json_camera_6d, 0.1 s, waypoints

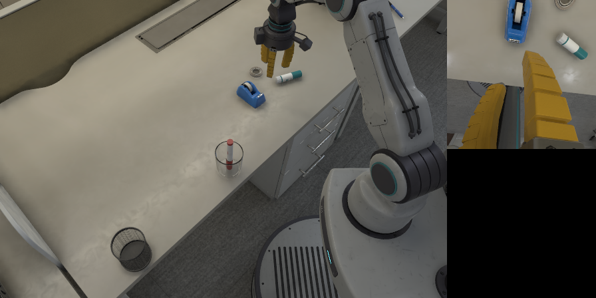R 149 -246 1089, 0 56 83, 35 -78 52, 48. Camera 940, 0 -56 -83
{"arm": {"position": [0.149, -0.246, 1.089], "rotation": [-0.938, -0.288, 0.195, 0.348, -0.778, 0.523], "gripper": 0.048}}

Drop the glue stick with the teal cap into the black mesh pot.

{"arm": {"position": [0.189, -0.274, 1.120], "rotation": [-0.904, -0.356, 0.238, 0.428, -0.752, 0.501], "gripper": 0.051}}
